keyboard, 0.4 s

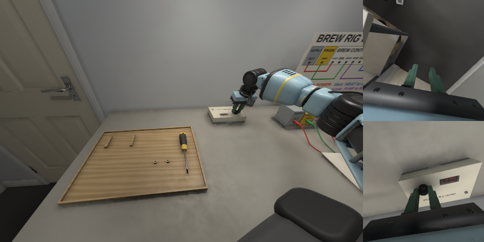R 313 359 593, -3 96 26, -100 -1 -7, 22. L -650 321 37, -1 100 -1, -91 -1 -42, 30. Base. Head -25 36. Camera 426, 0 59 81, 100 0 0

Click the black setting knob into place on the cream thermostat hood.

R> r4 x22
